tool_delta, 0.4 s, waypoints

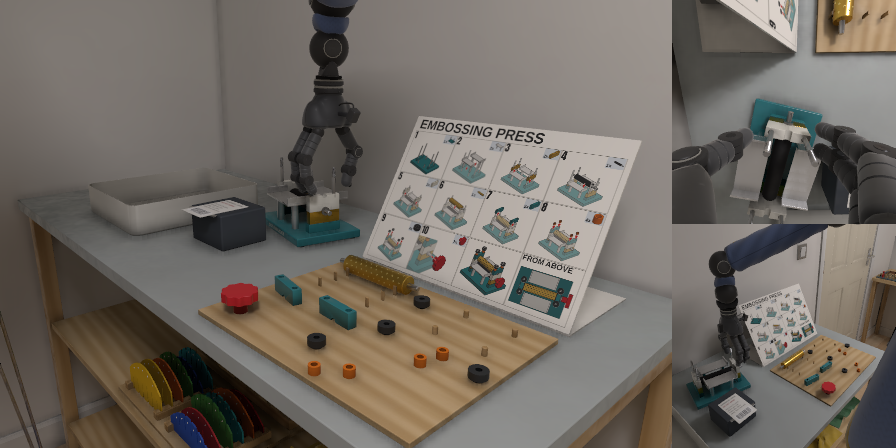R -17 259 1149, -1 100 -1, -78 -1 -62, 80, tips 0 -52 176, 15 50 178, -15 51 178. Base. Camera 389, 0 29 96, 100 0 0

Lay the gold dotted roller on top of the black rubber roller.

R541516452500500498470t500516500i500484500m500484500 B500500499
